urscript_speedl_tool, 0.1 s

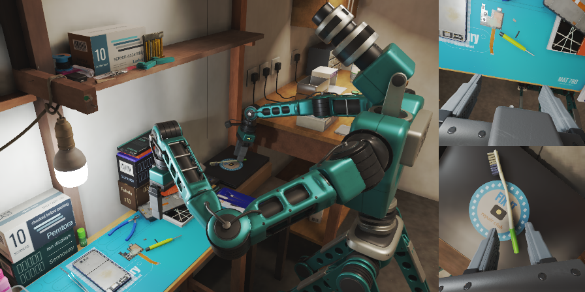R 99 776 1395, -25 97 -6, -22 0 98, 42. L -120 593 793, 0 100 0, 57 0 82, 94. Camera 897, 1 46 89, 100 -2 0

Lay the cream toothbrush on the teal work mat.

speedl(in_tool([-0.009, -0.001, 0.033, 0.00, 0.00, 0.00]), a=5) # right
rq_move(141) # right
speedl(in_tool([0.000, 0.000, 0.000, 0.00, 0.00, 0.00]), a=5) # left
rq_move(0) # left
